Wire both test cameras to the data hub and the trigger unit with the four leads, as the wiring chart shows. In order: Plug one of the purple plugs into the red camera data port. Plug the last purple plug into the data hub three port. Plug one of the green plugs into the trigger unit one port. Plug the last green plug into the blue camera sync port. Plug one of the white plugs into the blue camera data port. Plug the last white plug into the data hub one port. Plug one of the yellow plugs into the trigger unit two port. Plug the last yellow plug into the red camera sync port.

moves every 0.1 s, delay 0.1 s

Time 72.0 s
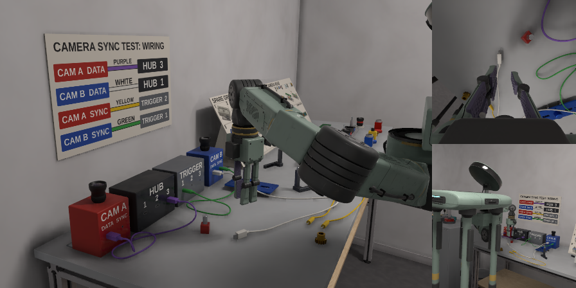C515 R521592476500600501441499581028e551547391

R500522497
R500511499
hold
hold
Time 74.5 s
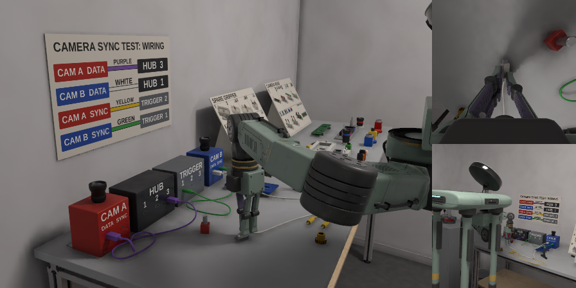C515 R522608472504600494441507581008e550551391

R504501495
R502499496499500500491
R501499497500500500500
R500500500
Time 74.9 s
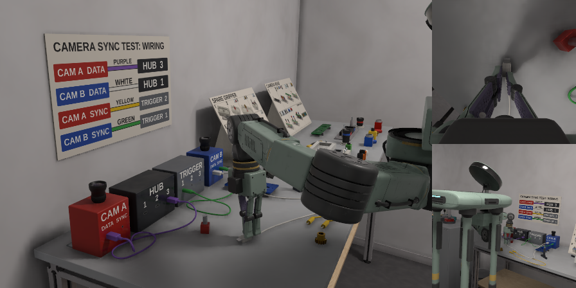C515 R524608470506599492442510581006e551551390

R496501506
R493501511e491497511
R494500509e494496508
R497499504500500500526
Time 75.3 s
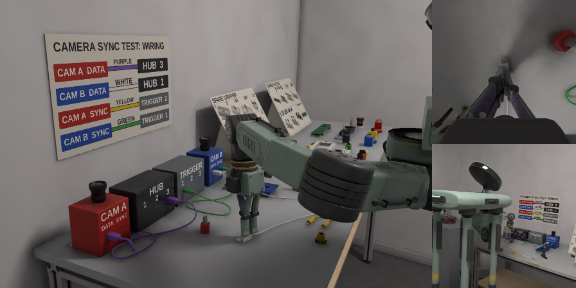C515 R522609473507599492442511581000e548550393

hold
R500500500
hold
hold
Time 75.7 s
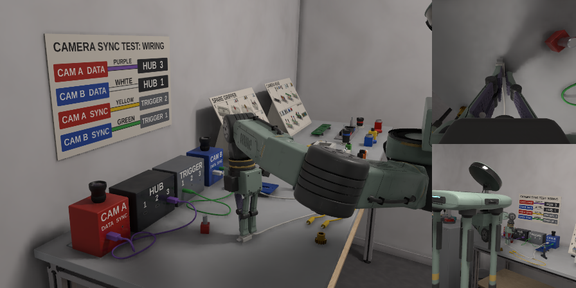C515 R521608474507599492442511580015e548550394

hold
R501500499
R503500496
R506501492501500501500
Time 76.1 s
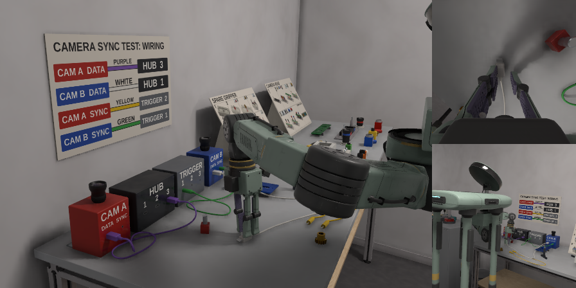C515 R522608473507599492442511581026e548550393

R505505493505500504500
R502508498508500506490
R500506500506500504500
R499503501
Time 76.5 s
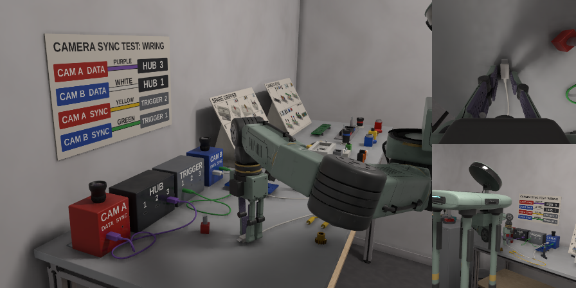C515 R523611471501600499441501581022e554554387

hold
hold
hold
hold
R500500500500500500491
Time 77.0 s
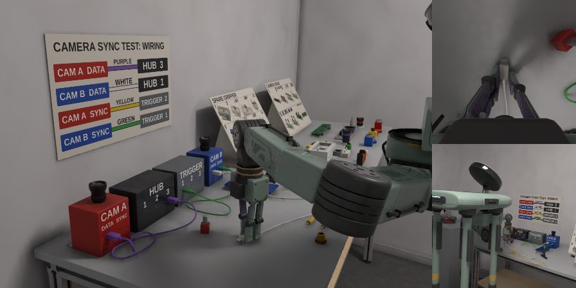C515 R523611472500600500441500581017e554554387

R500500500500500500491
R500500500501500500491
hold
R500500500500500500500
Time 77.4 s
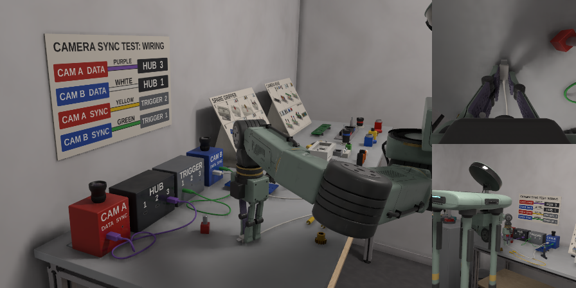C515 R523611472500600501441500581016e554555386

hold
R500499500
R499491500
R498480499500501500500
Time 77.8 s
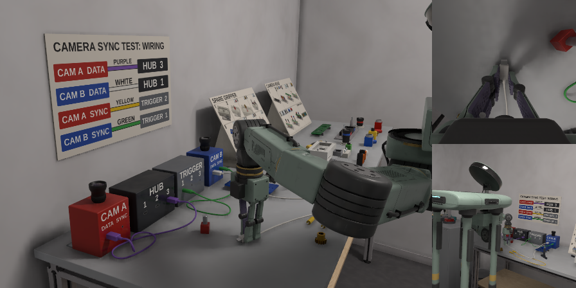C515 R523610472500600500441500581016e554554387

R495468498500508500500
R489461495500516500500e501487503
R475459489500525500500e499490504
R462464484499531500500e498487506
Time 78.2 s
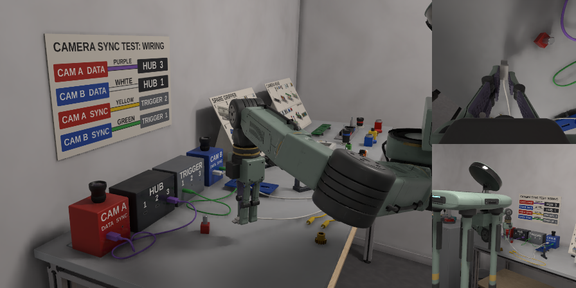C515 R517594469500600500460500592016e554549388

R449478485499533501500e493489511
R441492492499533502500e483499517
R439500507500534501500e471507528
R439503521500534501500e465508538
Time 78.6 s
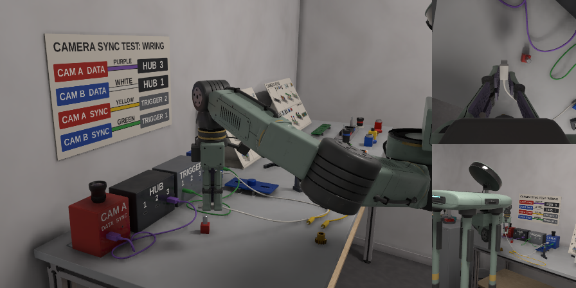C515 R495588466501600501508499600016e547548395

R442507529500532502500e465508544
R449513529500527503500e471511541
R461524523500517503500e478513532
R472530517e486515520
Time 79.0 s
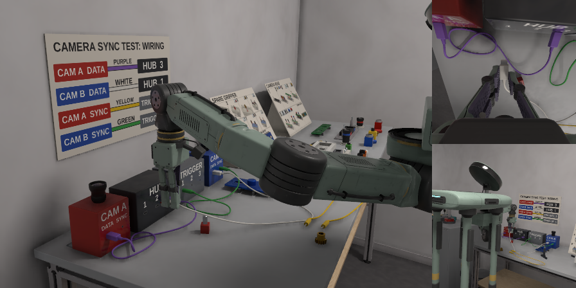C515 R473594477500600501545499589016e534553412

R481525510e491511513
R486516507500500501500
R492508504
hold
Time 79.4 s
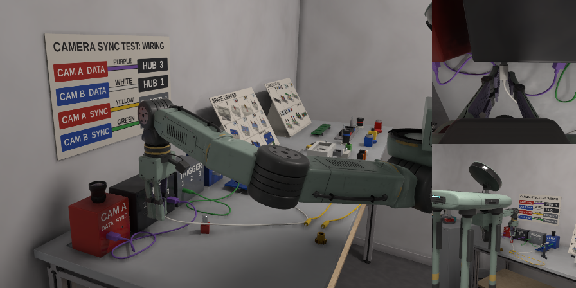C515 R467601480499600501546500589016e531556417

hold
hold
R499500501
R497500502500500501500
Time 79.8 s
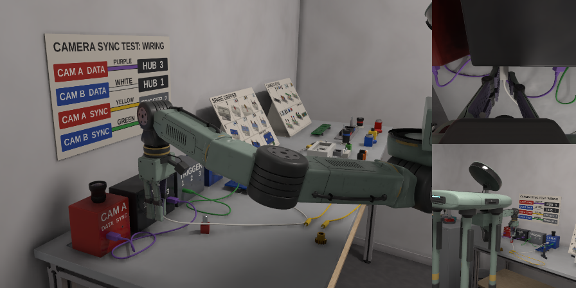C515 R467601480499600501545500589016e531556417

R496500503
R495500503
R495501503
R495501503
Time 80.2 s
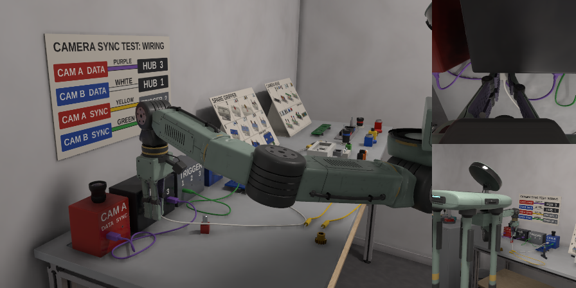C515 R465601481498600501545500589016e530556419

R495500503
R493500503
R492500503
R493500503
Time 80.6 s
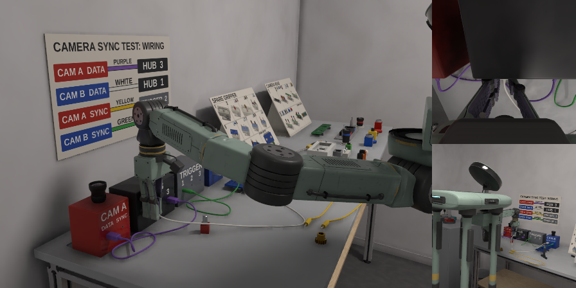C515 R463601482499600500546500589016e529557421

R495500502
R496500502
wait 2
R498500501501500501514
R500500500501500501512
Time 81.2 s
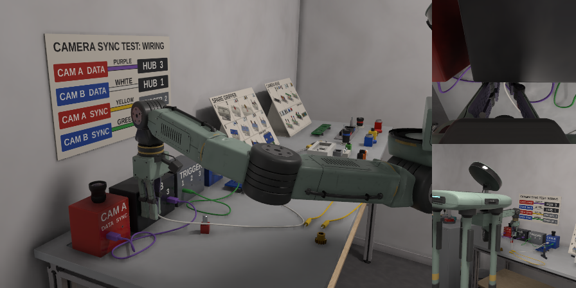C515 R463601482499600500546500589017e529557422

R501500499
R502499499
R503491499
R505482499
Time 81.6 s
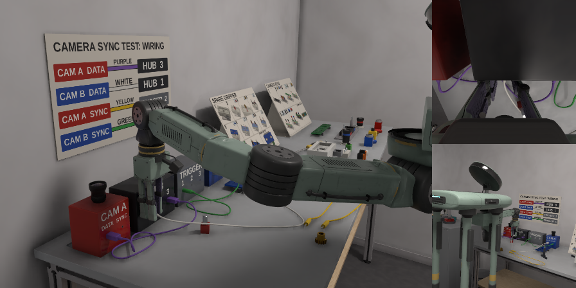C515 R464600482498600501546500589028e529556420

R512472499500497500500e505483496
R521467501500494500500e508479492
R538472508500487500500e510482487
R553483514500481500500e511486484
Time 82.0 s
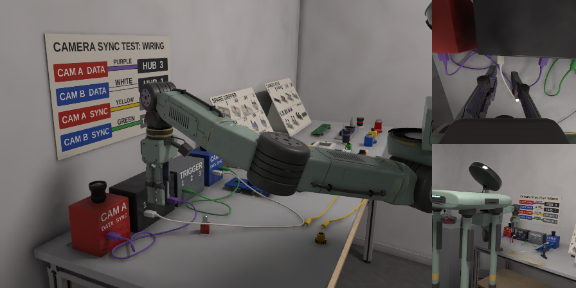C515 R473588483498600501536500593028e532549417

R559493517500478499500e511490484
R562498519500477498500e509491488
R563500520500477498500e508489492
R563500520500478498500e507487496
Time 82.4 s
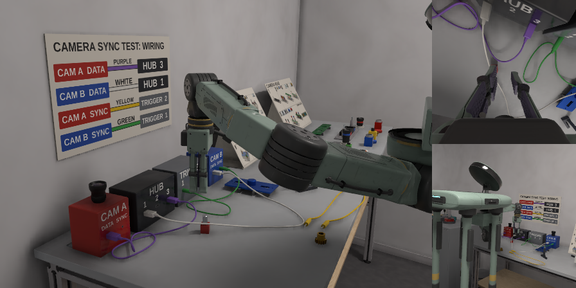C515 R499586491498600500504500600028e537544411

R564500520500477498500e506486499
R564500520500477498500e506483502
R565500521501477498500
R563500520501477498500e497493511
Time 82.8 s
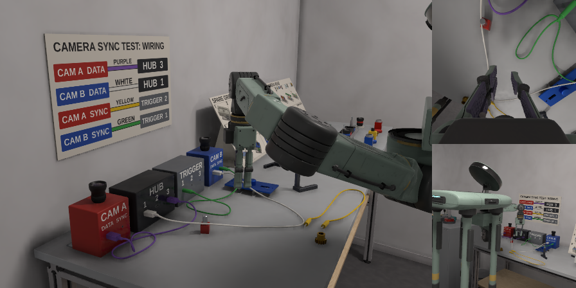C515 R526586500498600499471500596028e540537412

R564500521501477498500e491500517
R563502520501477498500e489501523
R560506519500480499500e492493525
R556512518500483499500e488499530
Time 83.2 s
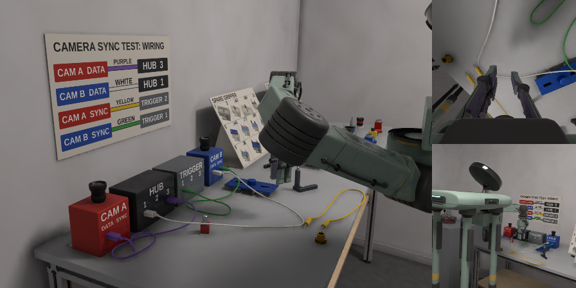C515 R552587509499600500442500581028e537534421

R540522513501490499500e487509525
R524530508501496498500
R510528504
R504520502
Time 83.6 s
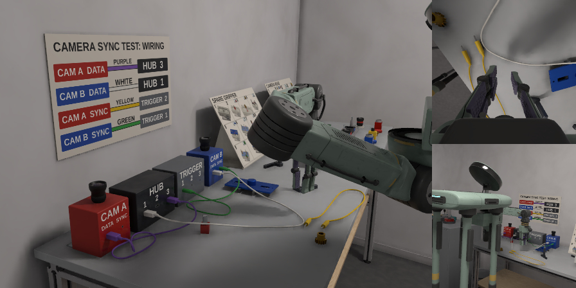C515 R564598513500600500435500576028e532538428

R501510501
hold
R500500500
hold
B499501500
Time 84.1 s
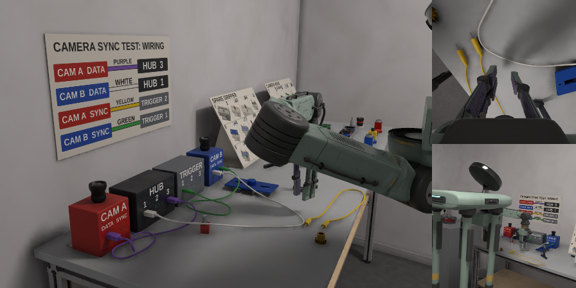C515 R564600513501600500435500576028e532539428

B491505500
B480512500
B471518500
B472518500
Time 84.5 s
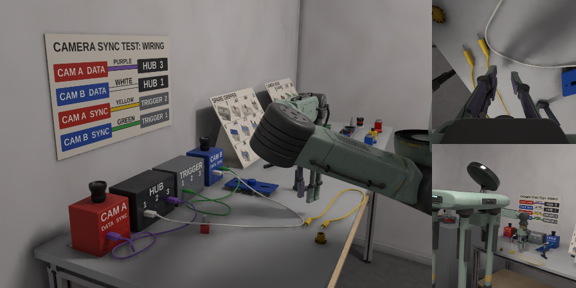C515 R569600506501600500435500576028e536539421

B481512500
hold
hold
hold
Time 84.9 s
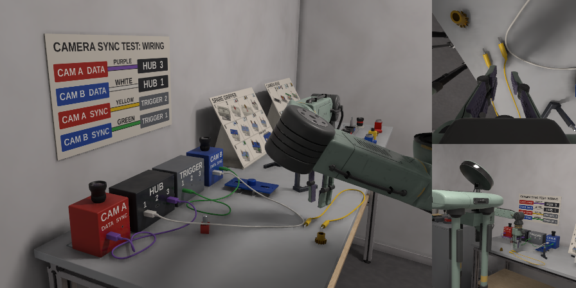C515 R572600501500600500435500576028e539539416

hold
hold
hold
R499506499500499500494
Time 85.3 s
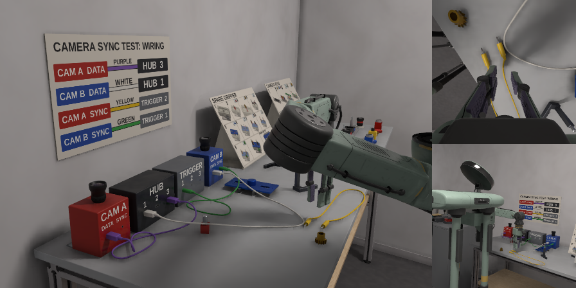C515 R572600501501600500435500576028e539539416

R498512497500498501500
R497518496500497500500
R497520496
R497519496500499500500
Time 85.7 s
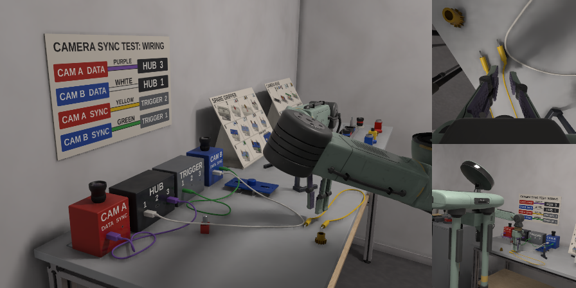C515 R571607500501600500432500574022e538542415

R498515497
R498508498500499500500
R498504498500497500503
R495501495500492500500
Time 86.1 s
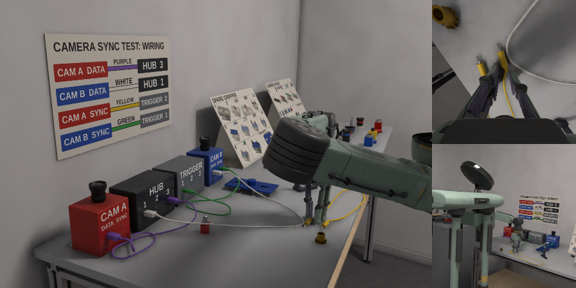C515 R570611498500600500431500572024e538544414

R492500492500488500496
R490500491500487500500
R490500491500489501500
R493500493500491501500
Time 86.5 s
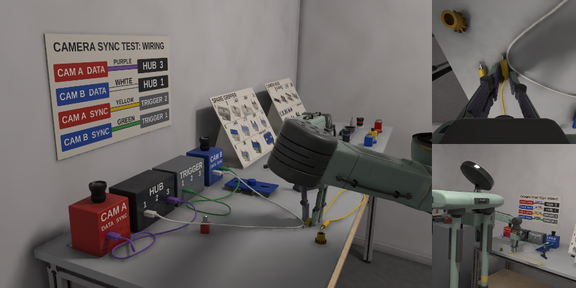C515 R566611495500600500419500559020e540543408

R496500495500494500500
hold
hold
hold
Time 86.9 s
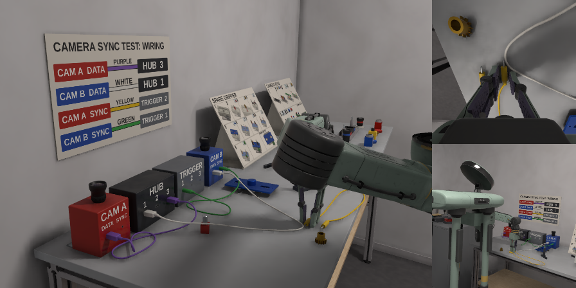C515 R565611494500600500416500555020e541543406

R500500500500500500480
hold
hold
hold
hold
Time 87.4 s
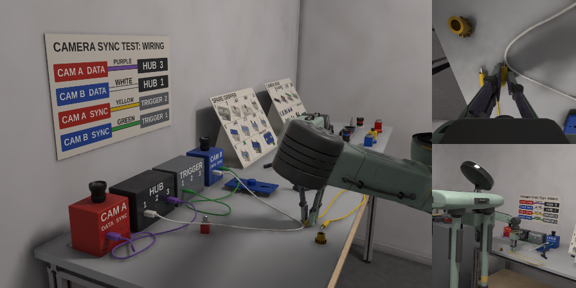C515 R565611494500600500416500555011e541543406

hold
hold
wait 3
R500500501
hold
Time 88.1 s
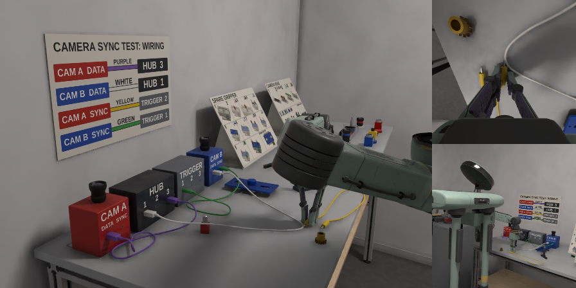C515 R565611494500600500416500555010e541543407

hold
hold
R500491500
R499481501500501500500e504490499
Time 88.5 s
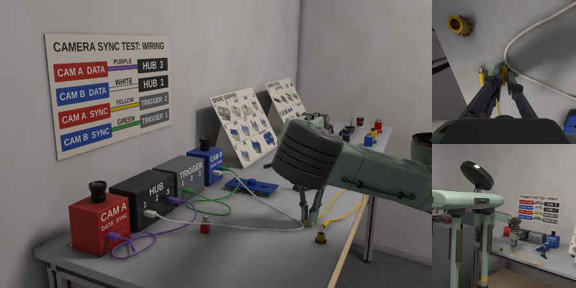C515 R565610494500600500416500555010e541542407

R496471502499505500500
R491464505499512500500
R480459511500522500500
R470460517499529501500
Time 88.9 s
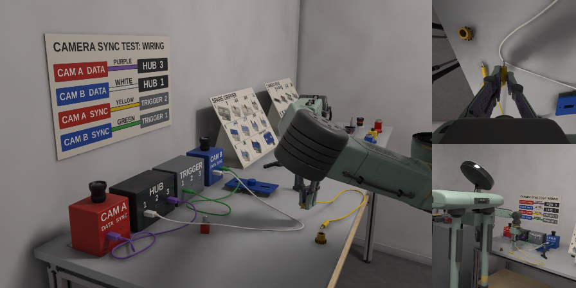C515 R561595496500600500427500569010e542539408

R459469523499533501500
R452483527499534501500
R446493529500535501500e487514529
R445498530500534502500e489512530
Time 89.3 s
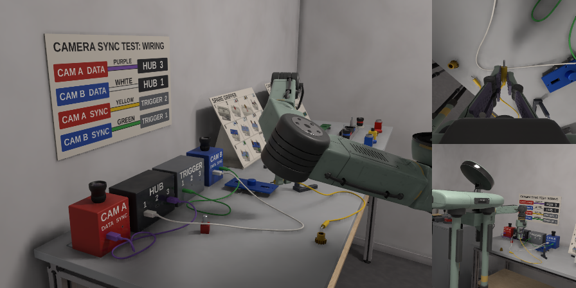C515 R541586507500600500468500595010e536544419

R444500531500534502500e490511531
R445502530500534502500e495499530
R445504530501535503500e497497530
R446505529501533503500e496504533
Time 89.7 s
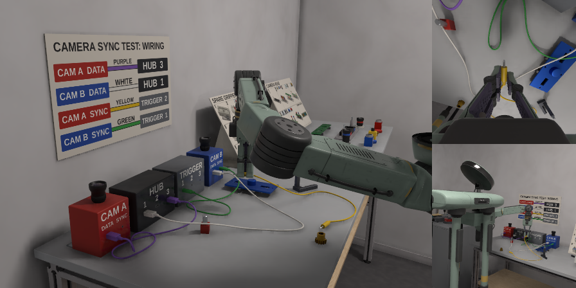C515 R518586519499600500518500598010e533546432

R450513527501526502500e495512533
R454522525501518502500e496514530
R467530518501509502500
R479532511
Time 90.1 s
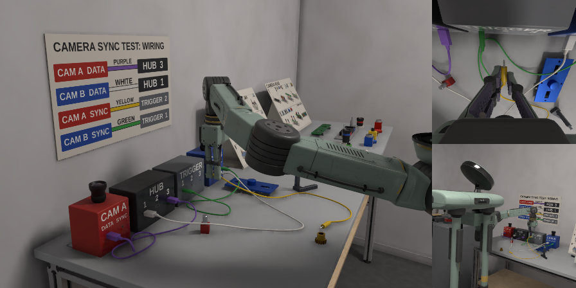C515 R499594529498600502545499589010e531551445

R485526507
R488516507500501501500
R492507504
hold
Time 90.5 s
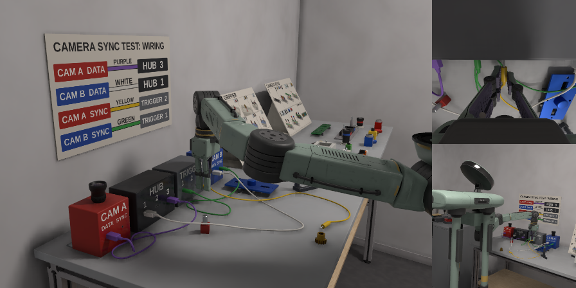C515 R494602531497600502546500589010e531556448

R500501500
hold
hold
hold
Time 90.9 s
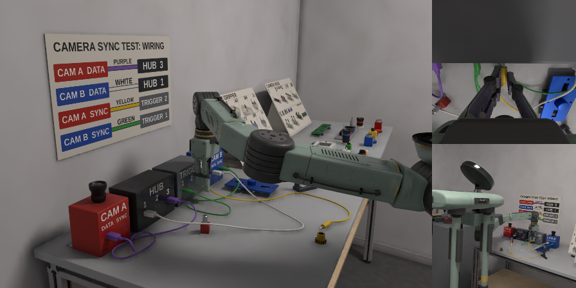C515 R494602531497600502546500589010e531556448

R499499501
R497499502
R495500503
R495500502
R495500502
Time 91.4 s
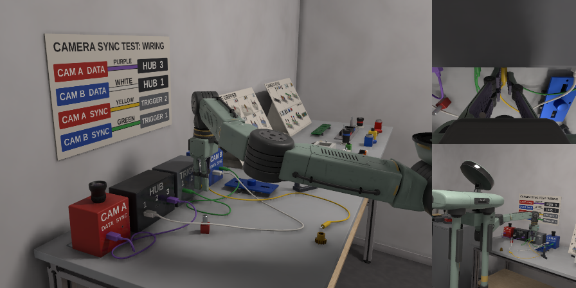C515 R493602532497600502546500589010e531556450

R495500503
R495500503
R495500503
R494499503
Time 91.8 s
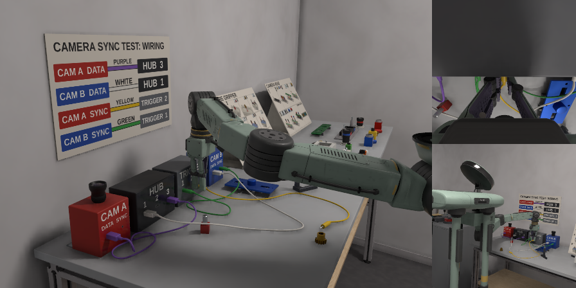C515 R491602533497600501546500589010e531556452

R494499503
R494499503
R493500504
R492500504
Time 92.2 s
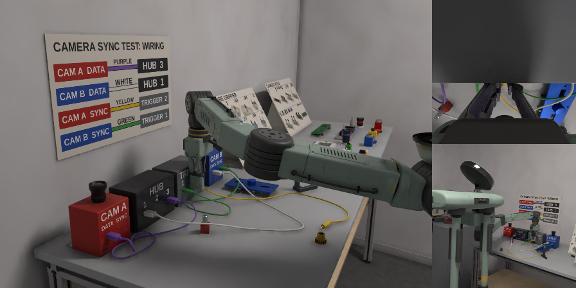C515 R489602534498600501546500589010e531556455

hold
R494500503
hold
hold
R494500503501500502515
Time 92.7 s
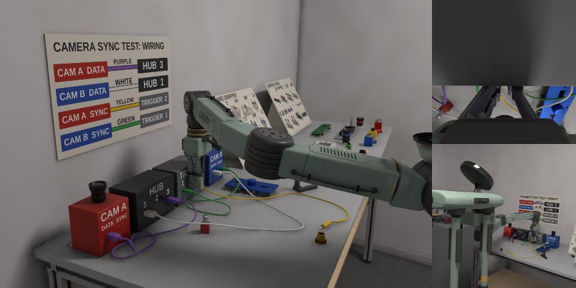C515 R489602534499600500546500589010e531556456

R496500502501500502506
R498500500
R499500498e500496491
R501500498500500500500
